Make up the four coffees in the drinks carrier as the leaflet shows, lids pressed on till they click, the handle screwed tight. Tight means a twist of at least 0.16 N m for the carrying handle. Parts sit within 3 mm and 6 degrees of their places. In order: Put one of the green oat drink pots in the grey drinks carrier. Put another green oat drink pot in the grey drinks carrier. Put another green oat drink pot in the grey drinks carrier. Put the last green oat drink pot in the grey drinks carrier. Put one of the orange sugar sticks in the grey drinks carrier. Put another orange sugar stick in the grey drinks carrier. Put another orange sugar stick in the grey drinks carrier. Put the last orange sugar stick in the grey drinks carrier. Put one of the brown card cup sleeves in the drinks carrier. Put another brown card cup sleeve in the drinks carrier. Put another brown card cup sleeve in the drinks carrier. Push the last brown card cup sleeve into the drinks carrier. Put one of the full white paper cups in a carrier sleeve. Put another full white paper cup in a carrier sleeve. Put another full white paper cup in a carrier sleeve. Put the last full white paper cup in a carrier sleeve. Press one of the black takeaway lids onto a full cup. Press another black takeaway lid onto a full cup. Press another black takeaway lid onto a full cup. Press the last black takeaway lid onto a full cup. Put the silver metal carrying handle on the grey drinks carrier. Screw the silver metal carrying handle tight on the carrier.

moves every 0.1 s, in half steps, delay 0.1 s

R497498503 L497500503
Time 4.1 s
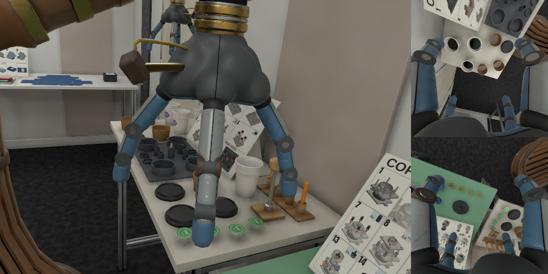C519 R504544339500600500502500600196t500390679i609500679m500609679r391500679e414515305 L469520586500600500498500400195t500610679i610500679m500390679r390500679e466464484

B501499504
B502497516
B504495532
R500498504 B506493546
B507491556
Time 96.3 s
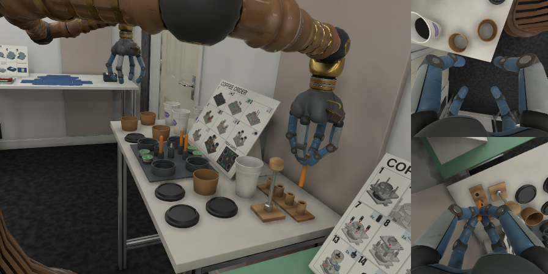C519 R571569432500600500426500567007t500486678i513499678m500513678r486500678e496490359 L411559609500600500489500401096t500558679i558500679m500443679r443500679e311516616

R425450552500492500500t500506497
R418466557499492503500i491500495e503486507
R416476561501492502500e506488513
R414486561501492502500i492500495m499492495r508500495e504490514
R413494560501492502500t500505497r508500496e508496518
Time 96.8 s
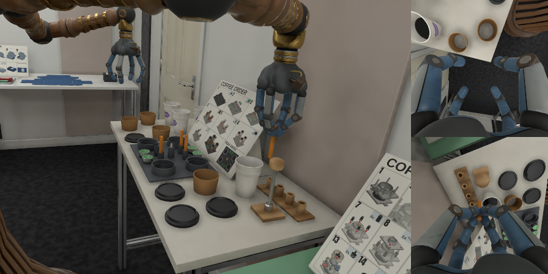C519 R550558448501600500421501562007t500486678i513499678m500513678r486500678e495483357 L411559609500600500489500401096t500558679i558500679m500443679r443500679e310515616

R411492560502492504500m500492496e510500522
R411496560502492504500e512502527
R411504560501492502500t500506496i491500495m500491495r510500495e514504535
R414500561501492502500e515498542
R411502560501492502500
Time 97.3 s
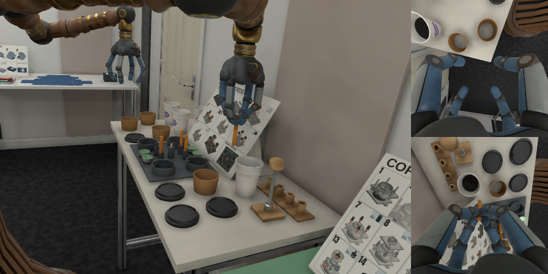C519 R525557465501600500417501555008t500486678i513499677m500513678r486500678e497481363 L411559609500600500489500401096t500558679i558500679m500443679r443500679e311516616

R413498560501492502500t500507496i490501494m499490494r511500494
R413500560501492502500t500508496i489501494m499489494
R413502560501492502500i488500493m499488493r512500493e517502562
R413502560501492502500e517500565
R413502560501492502500e515500566
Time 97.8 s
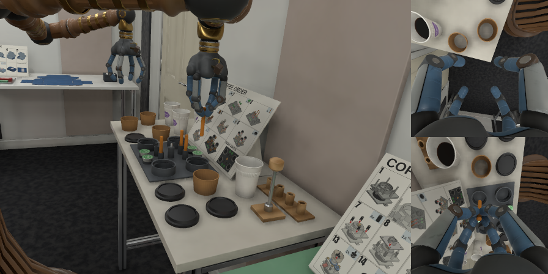C519 R501557482501600500413501549007t500487678i513499677m500513678r486500678e501482376 L411558609500600500489500401096t500558679i558500679m500443679r443500679e311516617

R413508560501492502500i489500494m499489494
R415510559501492502500
R416516556501492502500
R418524555500492500500e506514581
R422538551502490499500t500507496i490500494m499490494r511500494e503520578
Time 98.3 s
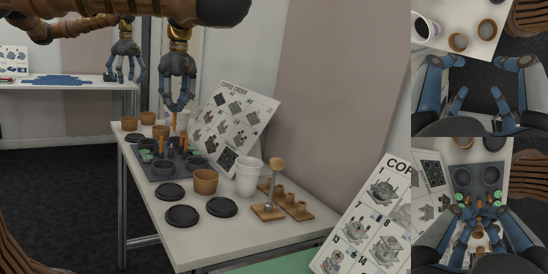C519 R478561499500600499409500542007t500487678i513499677m500513678r486500678e505484396 L411559609500600500489500401096t500558679i558500679m500443679r443500679e311516617

R432556544503490501500e499536571 Le506500499
R452566531501494502500e498544549
R475564513501496502500e497542528
R492544502
R498518496
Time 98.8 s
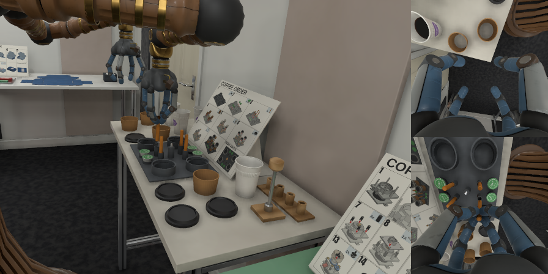C519 R464577508500600499407500536007t500487678i513499677m500513678r486500678e504492413 L411559609500600500489500401096t500558679i558500679m500443679r443500679e311516616

R499502498502500499500
R499498498
hold
hold
R500498496
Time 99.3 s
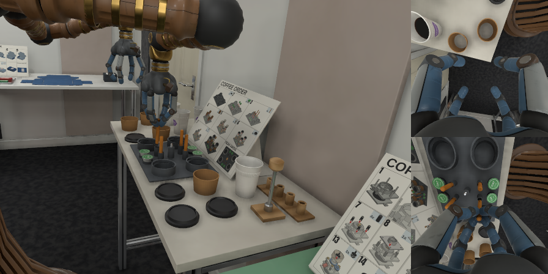C519 R464578508500600500407500536007t500487678i513499677m500513678r486500678e504494413 L411559609500600500489500401096t500558679i558500679m500443679r443500679e311516616

R499498494
hold
hold
hold
R499504494504500498500
R498510492505500498500
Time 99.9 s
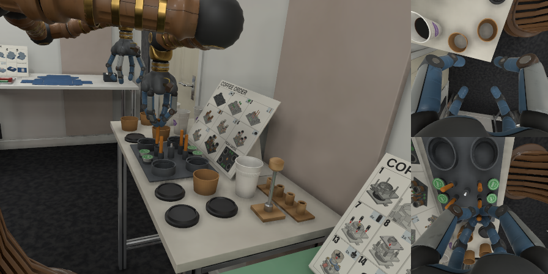C519 R464578508500600500407500536007t500487678i513499677m500513678r486500678e504494412 L411559609500600500489500401096t500558679i558500679m500443679r443500679e311516616

R498518492
R500522496501500497500
R499528498
R497532499
R498530496
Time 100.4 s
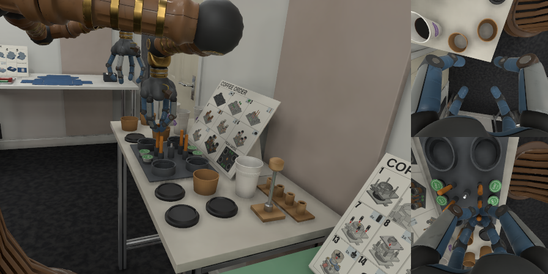C519 R465583507502600502407501536007t500487678i513499677m500513678r486500678e504497411 L411559609500600500489500401096t500558679i558500679m500443679r443500679e311516616

R498522496
R498512496
Re501498502
hold
hold
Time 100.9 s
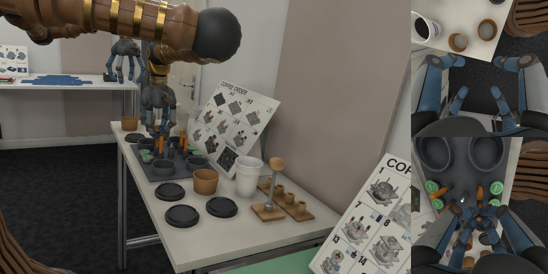C519 R465589507502600502407501536007t500487678i513499677m500513678r486500678e504500411 L411559609500600500489500401096t500558679i558500679m500443679r443500679e311516616

Rt500506497i493500496m499493496r509500495
R498500496t500502499i497500499m500498499r503500499
R498502496t500499500i501500500m500501500r499500500
R499502498t500499500i501500500m500501500r499500500
R499500498t500498499i502500499m500501499r498500499
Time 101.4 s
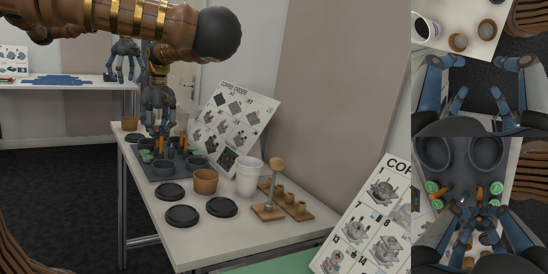C519 R465589507502600502407501536009t500486678i513499678m500514678r485500679e504500411 L411559609500600500489500401096t500558679i558500679m500443679r443500679e311516616

Rt500498500i502500500m500502500r498500500
Rt500494500i506500500m500506500r494500500
Ri506500501m500506501
Rt500495500i506500501
Rt500498501
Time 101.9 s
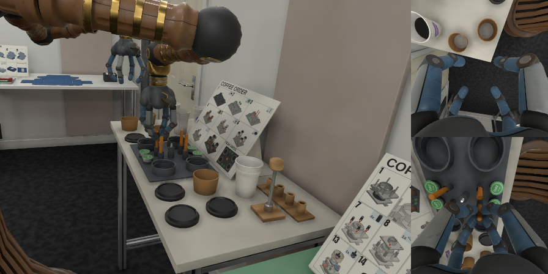C519 R465589507502600502407501536020t500480678i519499677m500519678r480500678e504500411 L411559609500600500489500401096t500558679i558500679m500443679r443500679e311516616

R499480498t500494501i507501501m500507501r494500501
R498448496t500489501i512501501m500512501r488500501
R512434479500504500500t500485500i516500500m500516500r484500500
R536438455501508502500t500483500i518500500m500518500r482500500e504460446
R554460431501512502500t500483500i518500500m500519500r482500500e501472416
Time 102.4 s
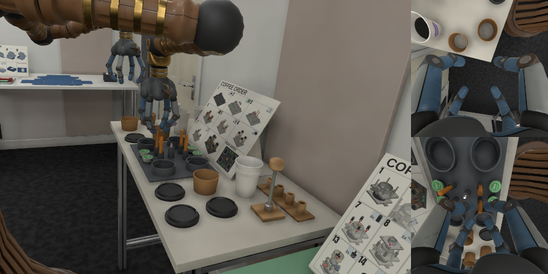C519 R466580506502600502407501537045t500467679i532500679m500531679r468500679e504495409 L411559609500600500489500401096t500558679i558500679m500443679r443500679e311516616

R564484418498516501500t500482500i519500500m500519500r481500500e497484407
R569502416498516501500t500486500i515500500m500515500r485500500e492496405
R569508416498516501500e486502407
R567510416498516501500e483502409
R566512417498516501500e480500417
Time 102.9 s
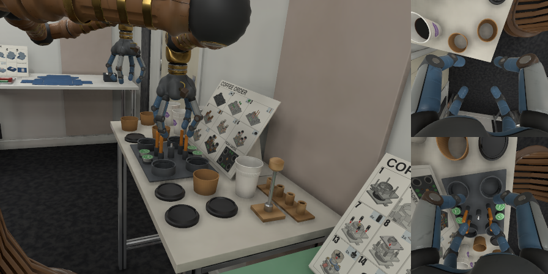C519 R483576485501600502413500550094t500443679i556500679m500556679r444500679e503491382 L411559609500600500489500401096t500558679i558500679m500443679r443500679e311516616

R566514417498516501500e478500422
R567514416498516501500e475502426
R566522417498516501500e474508433
R562534423500516500500e474516444
R548548441500514500500e481524463
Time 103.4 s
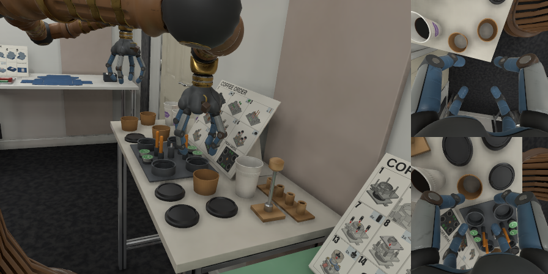C519 R502581463500600501422499563096t500442679i558500679m500557679r442500679e496492359 L411558609500600500489500401096t500558679i558500679m500443679r443500679e311516616

R526554466499510498500e490530483
R510542484499506498500e497524499
hold
hold
hold
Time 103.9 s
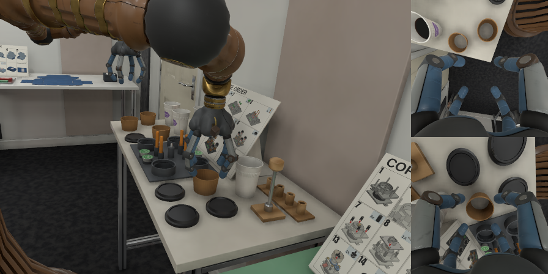C519 R510592454499600501427499569096t500442679i558500679m500557679r442500679e493497353 L411559609500600500489500401096t500558679i558500679m500443679r443500679e311516616

hold
hold
R497512499499502498500
R496524500
R496532500
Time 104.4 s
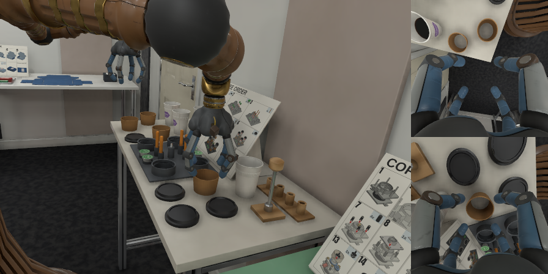C519 R509593454500600500428500569096t500442679i558500679m500557679r442500679e493498354 L411558609500600500489500401096t500558679i558500679m500443679r443500679e311516616

R499534498
R499530498
R497522499500500500500
hold
R498502496
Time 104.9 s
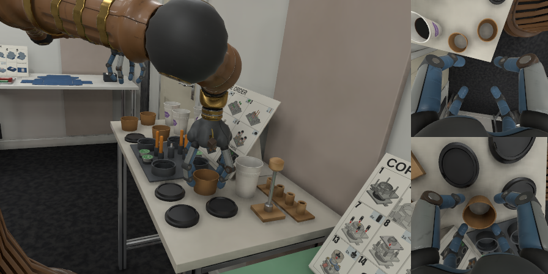C519 R509601455500600500428500569096t500442679i558500679m500557679r442500679e493503355 L411559609500600500489500401096t500558679i558500679m500443679r443500679e311516616

hold
hold
Rt500503500i498500500m500497500r503500500
Rt500509500i492500500m500491500r508500500
Rt500502500i498500500m500498500r502500500
Rt500505499i492500499m500493499r508500499
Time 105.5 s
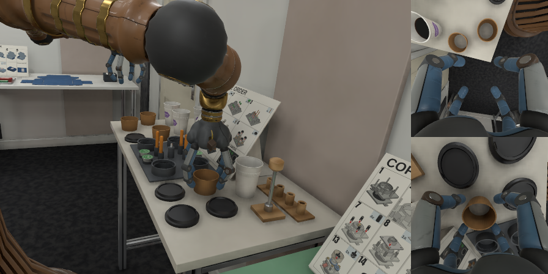C519 R509601455500600500428500569089t500446679i555500679m500554679r445500679e493503355 L411559609500600500489500401096t500558679i558500679m500443679r443500679e311516616

Rt500504500i497500500m500496500r504500500
Rt500505500i496500500m500495500r505500500
Rt500501500i500500501m500499500r501500500
Rt500504499i493500499m500493499r507500499
R499496498t500501500i498500500m500499500r502500500
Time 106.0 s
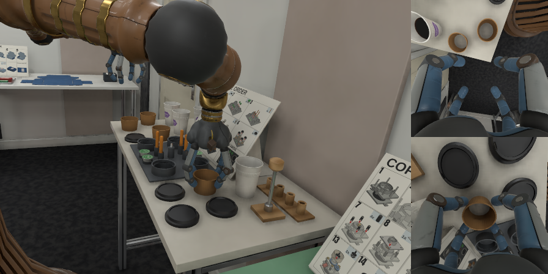C519 R509601455500600500428500569077t500452679i550500679m500548679r452500679e493503355 L411559609500600500489500401096t500558679i558500679m500443679r443500679e311516616

R499484498t500502499i497500499m500497499r503500499
R498468501t500505499i494500498m500493498r507500498
R496450511500496500500e510466513
R493440527500490500500
R488442551500486500500m500495499r505500499
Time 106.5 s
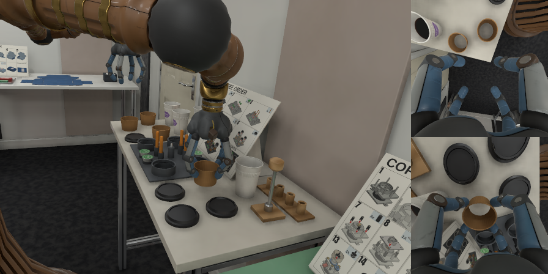C519 R509593457500600500426500568072t500454678i546500678m500545678r455500678e494499355 L411558609500600500489500401096t500558679i558500679m500443679r443500679e311516616

R485450573500484500500t500503499i496500499m500496499r504500499
R484458584498482501500t500502499i497500499m500497499r503500499
R481470588500482500500i498500499m500498499r502500499e529488588
R481488588500484500500t500501500i499500500e525498588
R481506579500484500500t500502499i497500499m500497499r503500499e519506586
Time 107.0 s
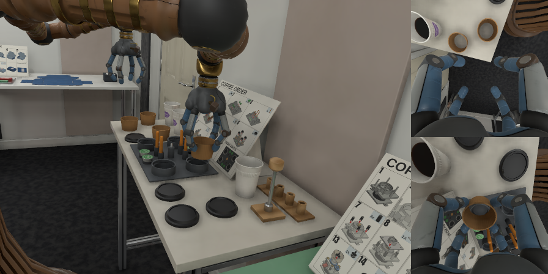C519 R505582478500600499417501555073t500454678i547500678m500546678r454500678e501493373 L411559609500600500489500401096t500558679i558500679m500443679r443500679e311516616

R488526550502488499500t500504499i495500499m500494499r505500499
R496538520502494499500
R498528501503496501500i494500499r506500499
Ri495500499
Ri496500499m500495499r504500499
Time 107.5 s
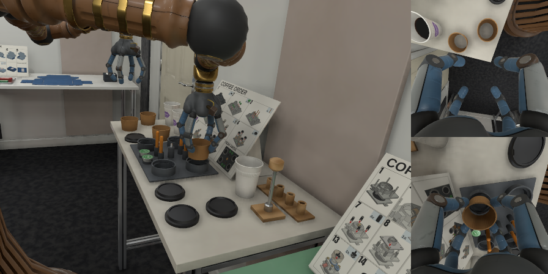C519 R502589488500600500412500548072t500454678i546500678m500545678r455500678e503497386 L411559609500600500489500401096t500558679i558500679m500443679r443500679e311516616

Rt500503499i497500499m500496499r503500499
Rt500502499i498500499m500497499r502500499
Ri499500500m500498499
R498502496t500501500
R498508496t500503500i497500500m500496499r504500499
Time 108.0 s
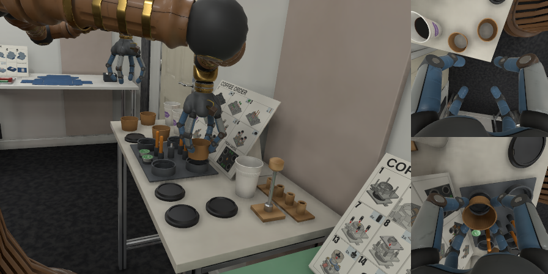C519 R502588488500600500412500548073t500454678i547500678m500546678r454500678e503497386 L411559609500600500489500401096t500558679i558500679m500443679r443500679e311516616

R498514496t500504499i494500498m499494498r505500498
R498516496r505500499
R499514498t500503499i496500499m500496499r504500499
R499512498t500502499i498500499m500497499r503500499
R498510496
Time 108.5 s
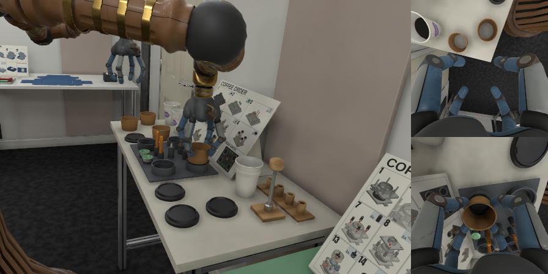C519 R502592488500600500412500548072t500454678i546500678m500545678r454500678e503500386 L411559609500600500489500401096t500558679i558500679m500443679r443500679e311516616

R498508496
Rt500503499i496500499m500495499r504500499
Rt500505499i494500499m500493499r506500499
Ri493500499m500493498r507500498
Ri494500499
Rt500504499i495500499m500494499r505500499
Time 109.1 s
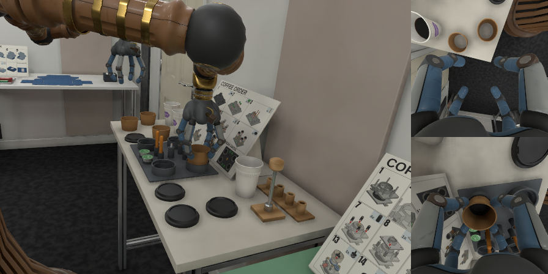C519 R502594488500600500412500548072t500454678i546500678m500545678r455500678e503501386 L411559609500600500489500401096t500558679i558500679m500443679r443500679e311516616

R499500498t500502499i498500499m500497499r503500499
Rt500501500i500500499m500500501r500500501
R498502496t500499500i501500500m500501500r499500500
Rt500498500i501500500m500502500r498500500
R499500498t500497500i502500500m500502499r498500499
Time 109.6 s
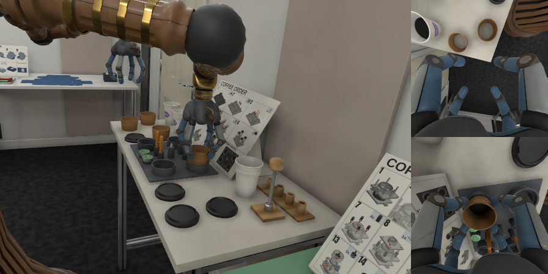C519 R502594488500600500412500548074t500453679i547500678m500546679r454500679e503501386 L411559609500600500489500401096t500558679i558500679m500443679r443500679e311516616

Rt500497500i503500500m500503500r497500500
Rt500494500i507500500m500508500r493500500
Rt500494500r493500500
hold
R498490496r497500500 L501500493500504500500e504490505
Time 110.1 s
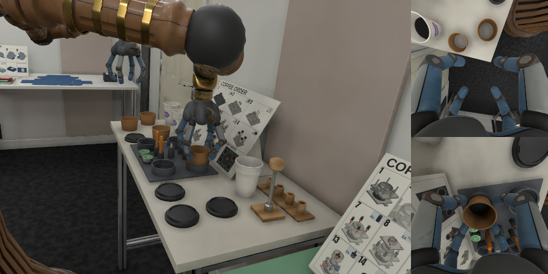C519 R502595488500600500412500548088t500446679i553500678m500553679r447500678e503501386 L411559609500600500489500401096t500558679i558500679m500443679r443500679e311516616

R498464496i501500500e503476501 L505510482500518500500e504474509
R501440488e503462492 L509520472500530500500e505462511
R511430466e497458470 L510526465500532500500e512458512
R523432444 L512530459502532499500e514468511
R532444426500502500500 L515532456501534497500e523490507
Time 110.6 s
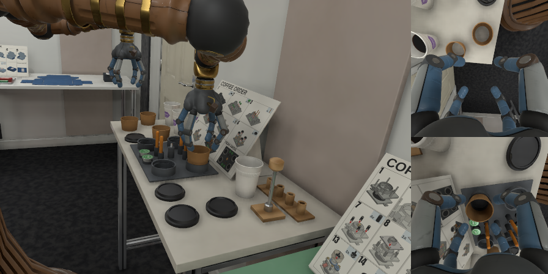C519 R503584485500600500412500548091t500445679i555500678m500555679r445500678e503494382 L413563604499600500471500404096t500558679i558500679m500443679r443500679e311509618

R534458416 L517532455499534498500
R536466411 L516534458500534500500
R536472411e473480427 L514536458500534500500
R536472411e471478432 L514538458499532498500
R536472411e469480433 L513540461499532498500
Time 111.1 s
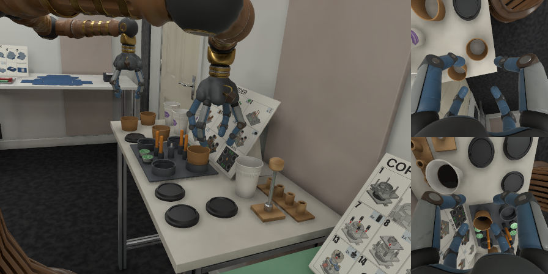C519 R513572463500600500413500549091t500444679i555500678m500555679r445500678e497486360 L418573593500600501441500419096t500558679i558500679m500443679r443500679e318510620

R535472409e466486436 L511544466500534500500
R537474408e464482440 L509546472500534500500
R537476408e463486444 L505546478500532500500e518522501
R536470415e466484450 L503536488500528500500e513504499
R530476422e469486457 L499532494500516500500
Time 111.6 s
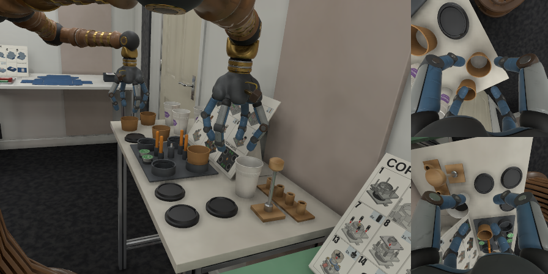C519 R524564438500600501413500549091t500444679i555500678m500555679r444500678e486481341 L421586584500600500419500442096t500558679i558500679m500443679r443500679e323516620

R522484437 L499526498
R512488468 L500510500
R503496492
L497500499
R498498501499500498500
